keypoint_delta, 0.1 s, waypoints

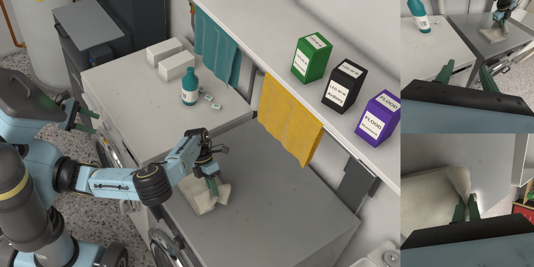R 93 1349 856, 31 81 -49, 45 -58 -68, 9. L -351 1275 1096, 89 45 -2, -6 7 -100, 58. Camera 1422, 3 77 64, 100 -3 0

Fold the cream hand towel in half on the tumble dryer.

R517519473494506511491514515 L500500499499502502499500502
